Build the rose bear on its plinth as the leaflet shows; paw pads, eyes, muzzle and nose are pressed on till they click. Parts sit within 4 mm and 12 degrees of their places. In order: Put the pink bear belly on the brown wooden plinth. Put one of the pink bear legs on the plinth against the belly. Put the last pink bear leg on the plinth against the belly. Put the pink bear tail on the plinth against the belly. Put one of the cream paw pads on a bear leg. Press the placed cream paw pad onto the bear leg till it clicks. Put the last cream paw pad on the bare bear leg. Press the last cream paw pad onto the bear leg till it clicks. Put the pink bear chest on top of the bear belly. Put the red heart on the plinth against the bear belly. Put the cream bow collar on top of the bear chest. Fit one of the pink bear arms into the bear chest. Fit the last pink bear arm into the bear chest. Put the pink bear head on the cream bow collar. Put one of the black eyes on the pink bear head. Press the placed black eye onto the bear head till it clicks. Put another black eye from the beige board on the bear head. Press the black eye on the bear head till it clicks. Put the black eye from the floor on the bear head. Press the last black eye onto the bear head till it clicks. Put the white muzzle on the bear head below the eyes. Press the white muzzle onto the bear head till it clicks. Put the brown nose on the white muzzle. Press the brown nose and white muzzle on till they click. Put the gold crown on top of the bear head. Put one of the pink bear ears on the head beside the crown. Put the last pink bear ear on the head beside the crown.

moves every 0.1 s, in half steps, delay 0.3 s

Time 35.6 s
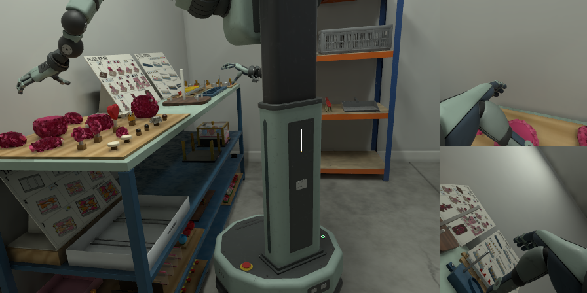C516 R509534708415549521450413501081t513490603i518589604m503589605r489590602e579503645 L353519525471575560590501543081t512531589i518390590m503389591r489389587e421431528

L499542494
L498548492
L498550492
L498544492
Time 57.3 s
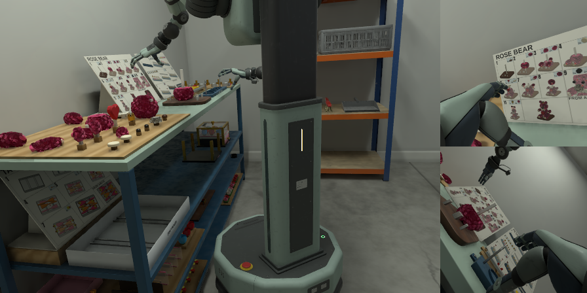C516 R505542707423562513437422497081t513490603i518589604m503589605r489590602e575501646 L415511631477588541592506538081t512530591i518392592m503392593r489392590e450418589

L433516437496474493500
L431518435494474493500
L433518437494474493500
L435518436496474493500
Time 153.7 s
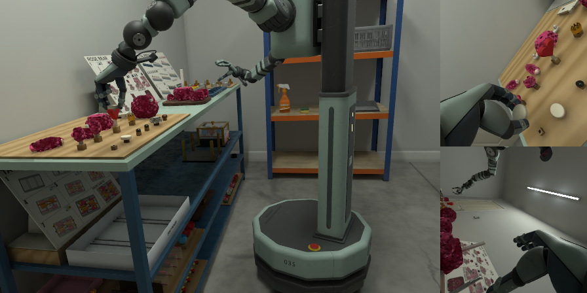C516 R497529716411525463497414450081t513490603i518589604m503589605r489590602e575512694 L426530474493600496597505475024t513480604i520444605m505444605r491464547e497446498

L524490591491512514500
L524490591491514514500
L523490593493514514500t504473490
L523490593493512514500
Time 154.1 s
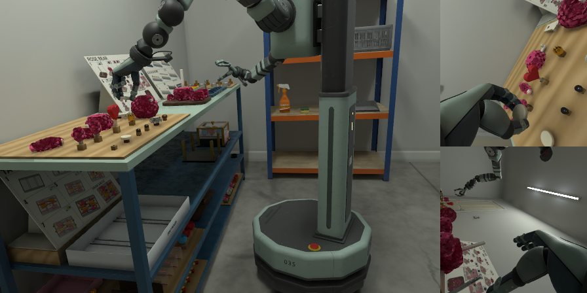C516 R497529716411525462497414450081t513490603i518589604m503589605r489590602e575512694 L430527494482598490593513466024t513480604i520444605m505444605r491464547e495433511

L522490591491512514500
L522492591491514514500e501482533
L523492593491514514500e501486533
L521490594491512514500e498488537
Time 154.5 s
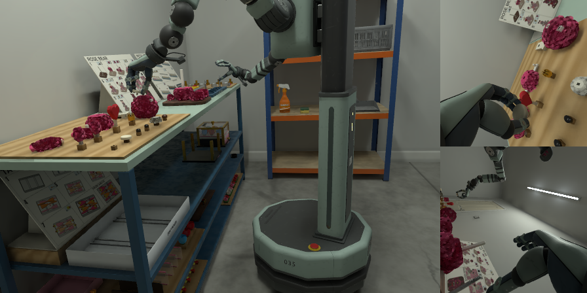C516 R497529716411525462497414450081t513490603i518589604m503589605r489590602e575513694 L434525515470594485587521456024t514480604i520444605m505444605r491464547e495426521

L520492592493512514500
L518492590493512514500
L518492590491512514500
L518490590491512514500
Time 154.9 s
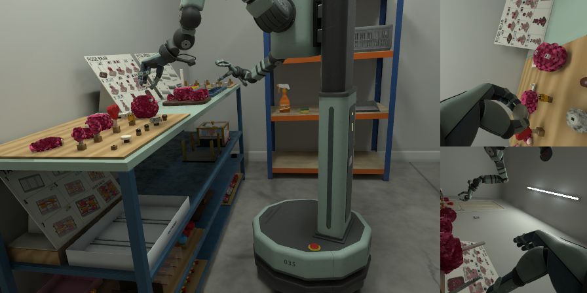C516 R497529716411525462497414450081t513490603i518589604m503589605r489590602e575513694 L437524536459589482580526446024t514480604i520444605m505444605r491464547e495422529

L522490589491514514500
L525494587491514514500e495500573
L526500582489514517500e496506577
L530506579489514517500t501473490e503510587
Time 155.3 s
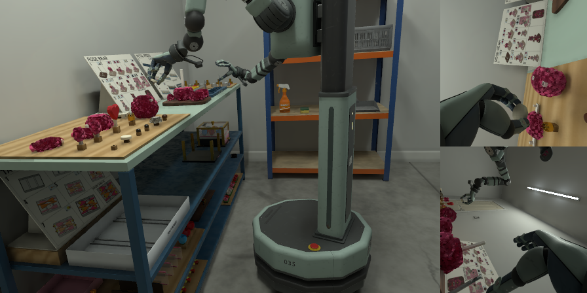C516 R497529716411525462497414450081t513490603i518589604m503589605r489590602e575513694 L440522556447583480571530437024t514480604i520444605m505444605r491464547e494421540

L530508563491512514500e500512564
L527510541492510512500e481520496
L522512528494510510500e452542410
L520510524494508510500e439572364
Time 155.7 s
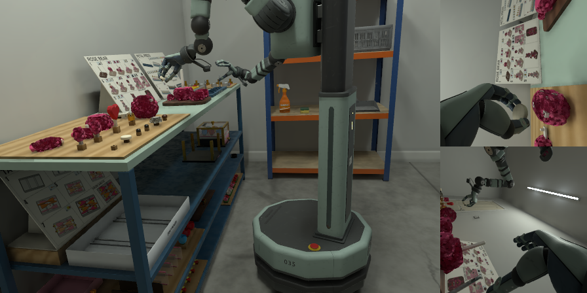C516 R497529716411525462497414450081t513490603i518589604m503589605r489590602e575513694 L446522575436574480560532427024t514480604i520444605m505444605r491464547e493422557

L520508526492510512500e444594383
L529514541490514519500e455592463
L539518557487518523500e461574537
L544526562485520524500e470560578
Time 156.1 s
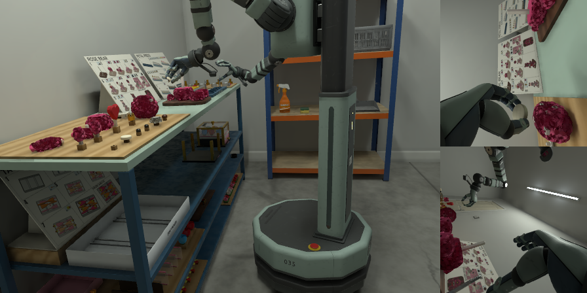C516 R497529716411525462497414450081t513490603i518589604m503589605r489590602e575512694 L450524582429568481552533421024t513480604i520444605m505444605r491464547e485431542

L546528562485520524500e479554593
L549526557485520524500e489554588
L548524553487520523500e497552587
L546526553487522523500e502550584
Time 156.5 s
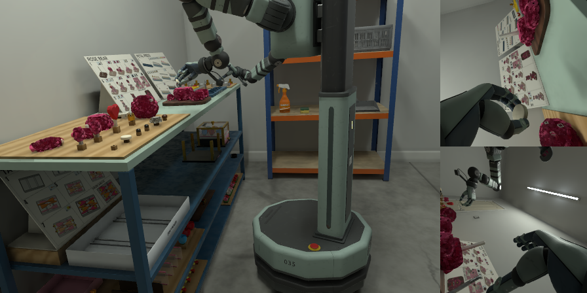C516 R497529717411525462497414450081t513490603i518589604m503589605r489590602e575512694 L458529594416553485535531412024t513480604i520444605m505444605r491464547e476448544

L545526554485522524500e509548580
L545526556485520524500e514548575
L547526555484520522500e522546571
L548526551484520522500e525542568
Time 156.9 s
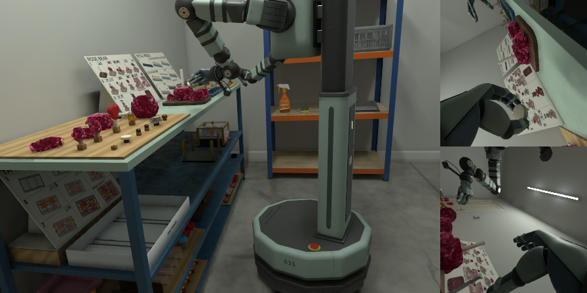C516 R497529716411525462497414450081t513490603i518589604m503589605r489590602e576513694 L468534607407535494516525405024t513480604i520444605m505444605r491464547e475460563

Re498498500 L546526551487520523500
L545526554487520523500
L541524557486518521500
L536526560488516519500
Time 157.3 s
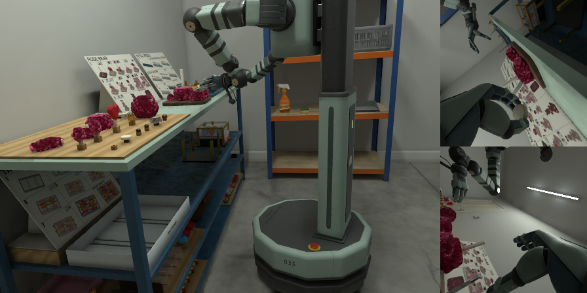C516 R497529717411525462497414450081t513490603i518589604m503589605r489590602e575512694 L477540620402518505497515401024t513480604i520444605m505444605r491464547e479471579

L531528565489514515500
L524528571492510510500
L516526572497506505500
L508520564
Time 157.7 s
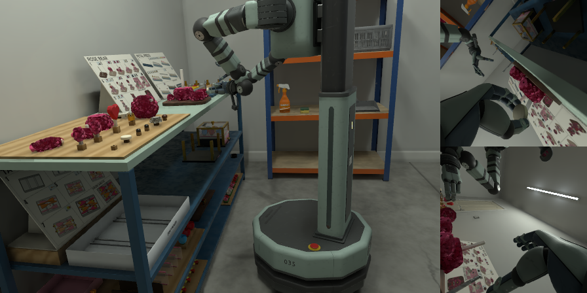C516 R497529717411525462497414450081t513490603i518589604m503589605r489590602e576512694 L486545634402503517483503402024t513480604i520444605m505444605r491464547e487479591

L505516550500500500500
L503512534
L503508522
L501506516
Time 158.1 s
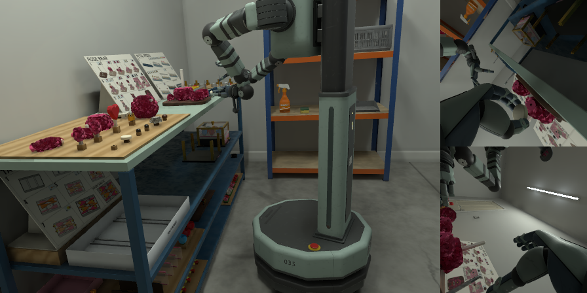C516 R497529717411525462497414450081t513490603i518589604m503589605r489590602e576512694 L488551649402500521479500402024t513480604i520444605m505444605r491464547e495483600

L500504508
hold
hold
L502498498
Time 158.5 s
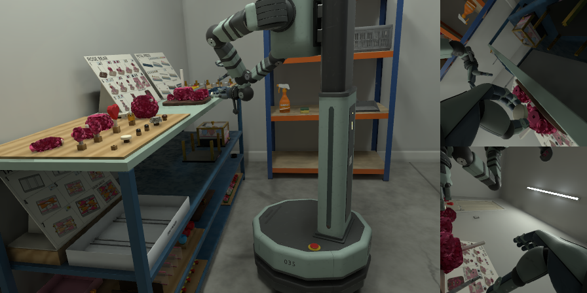C516 R497529717411525462497414450081t513490603i518589604m503589605r489590602e576512694 L488553655402500520480500402024t513480604i520444605m505444605r491464547e499485603

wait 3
L499500496
hold
L499498496
hold
hold
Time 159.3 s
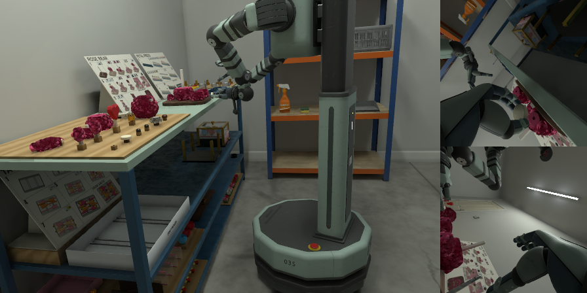C516 R497529717411525462497414450081t513490603i518589604m503589605r489590602e576512694 L488553655402500520480500402024t513480604i520444605m505444605r491464547e499485603

L496498499
L490500500500502500500
L484498500
L481498498500502500500
L481498498500502500500
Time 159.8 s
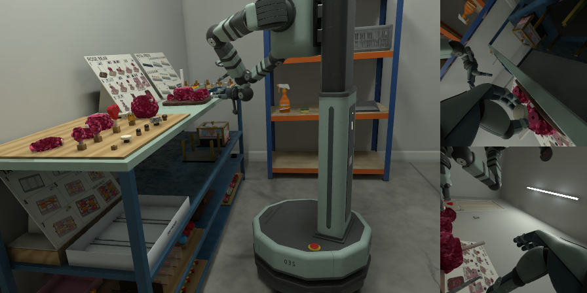C516 R497529717411525462497414450081t513490603i518589604m503589605r489590602e576512694 L488553655402500520480500402024t513480604i520444605m505444605r491464547e499485603

L484498500500502500500
L487500499500502500500
L493500497
hold
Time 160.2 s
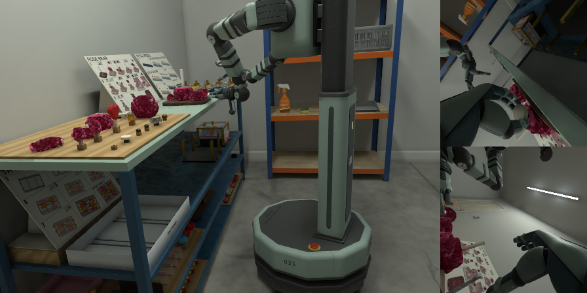C516 R497529717411525462497414450081t513490603i518589604m503589605r489590602e576512694 L484553655403500522478499403024t513480604i520444605m505444605r491464547e499483604

hold
L500498500
L498498500
L494498501
L492498500
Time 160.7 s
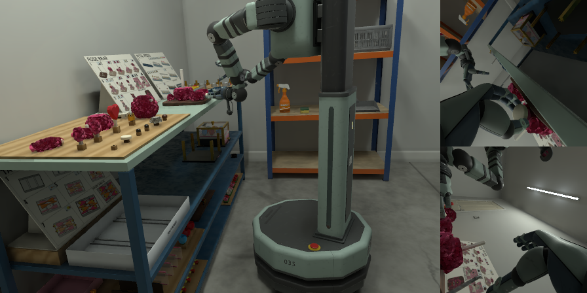C516 R497529717411525462497414450081t513490603i518589604m503589605r489590602e576512694 L482553655403500523477499403024t513480604i520444605m505444605r491464547e500482604

L494498499
L494498499
L494498499
hold
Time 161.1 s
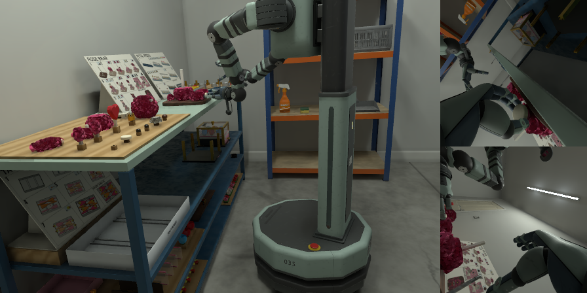C516 R497529717411525462497414450081t513490603i518589604m503589605r489590602e576512694 L481553656403500523477499403024t513480604i521444605m505444605r491464547e500481605

L500498498
hold
hold
L499500496
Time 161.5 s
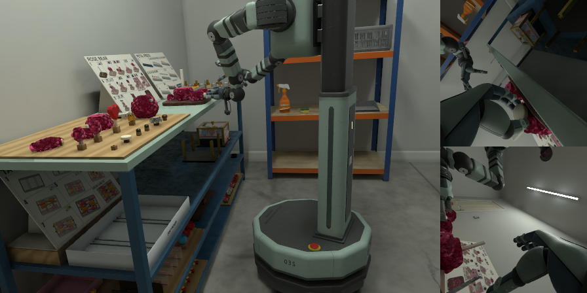C516 R497529717411525462497414450081t513490603i518589604m503589605r489590602e576512694 L479553656403500523477499403024t513480604i521444605m505444605r491464547e500481605

L497500497
L495500497
L493498497
L491498498
hold
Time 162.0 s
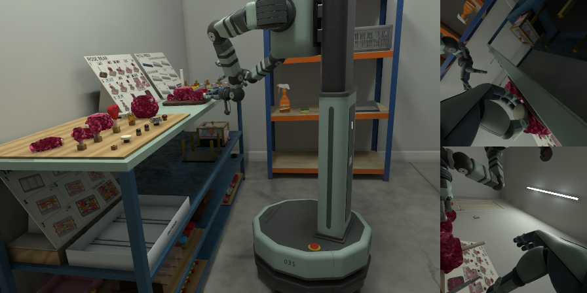C516 R497529717411525462497414450081t513490603i518589604m503589605r489590602e576512694 L479553656403500523477499403024t513480604i521444605m505444605r491464547e500481605

hold
hold
R498496492501500496500
R495494489502502491500
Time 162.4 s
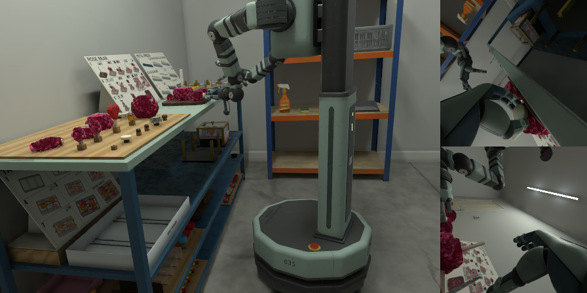C516 R497529717411525462497414450081t513490603i518589604m503589605r489590602e576512694 L478553656403500523477499403023t513480604i520444605m505444605r491464547e500481605

R491492488505502487500
R488492484506502482500
R481490480505502478500e497480513
R478488474507504474500e477476507
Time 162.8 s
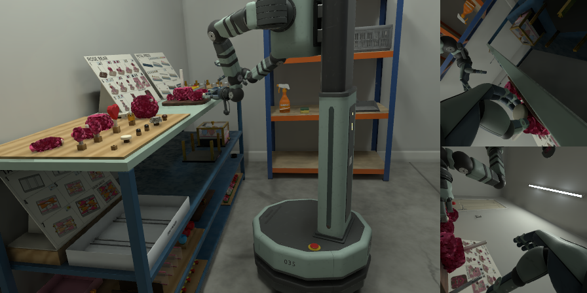C516 R496529716412529463493414449081t513490603i518589604m503589605r489590602e577512695 L478553656403500523477499403023t513480604i520444605m505444605r491464547e500481605

R480488476507504478500e474474504
R487490478505502485500e483474506
R489492478503500485500e490470510
R489494480503500485500e493460516 L498500498
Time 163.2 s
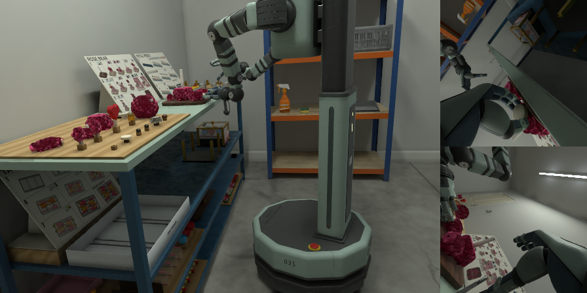C516 R492527712417546468477420445081t513490603i518589604m503589605r489590602e576508698 L478553656403500523477499403023t513480604i520444605m505444605r491464547e500481605

R489492478503500487500e492444520
R491492479505500485500e491428523
R490494484504502483500
R491496486506504482500
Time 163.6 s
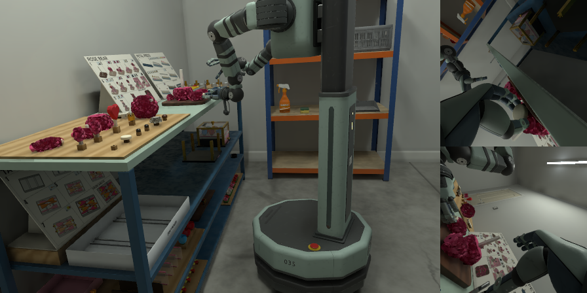C516 R489526709423556469468424443081t513490603i518589604m503589605r489590602e573500700 L478553657403500523477499403023t513480604i520444605m505444605r491464547e500481605

R486494481507504478500
R480490474508504472500e485412499
R475490471510504469500e481418490 Le505500503
R475494469509502467500
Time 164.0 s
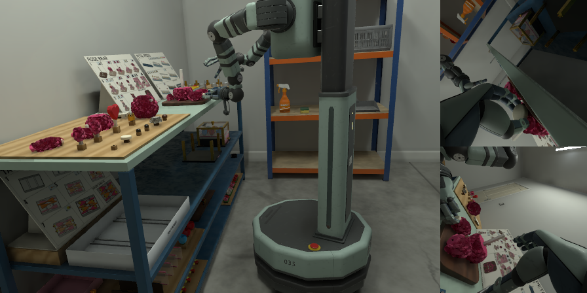C516 R486526706430566473458431441081t513490603i518589604m503589605r489590602e571483704 L478553657403500523477499403023t513480604i520444605m505444605r491464547e500481605

R471498470510504469500
R470506468510504469500
R466504467508504470500
R464508465508504470500
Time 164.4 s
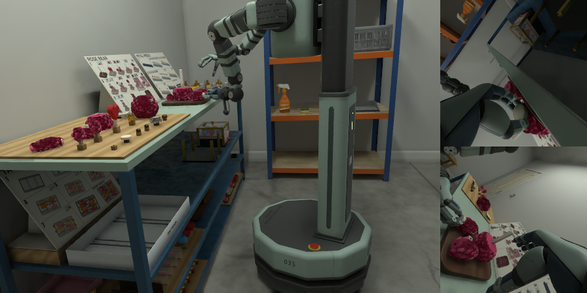C516 R481525701447582480442447438081t513490603i518589604m503590605r489590602e566464702 L478553656403500523477499403023t513480604i521444605m505444605r491464547e501481605

R462512465510504469500
R462512465510504469500
R462514465510504469500 Lt504473490i497514496
R462516465510504469500
